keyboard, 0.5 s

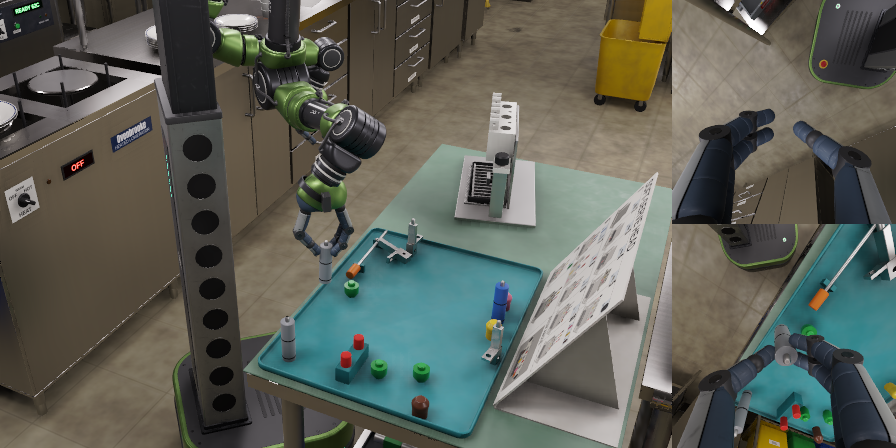R -22 759 1184, 4 100 1, 97 -4 23, 13, tips 0 -16 144, 12 14 147, -12 15 146. L -48 862 1907, 18 98 7, -93 19 -33, 20, tips 0 19 145, 12 -18 147, -12 -18 147. Base. Camera 1772, 0 51 86, 100 0 0

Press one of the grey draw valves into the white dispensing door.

R> d67 r25 s27 k7 e5 l8 x13
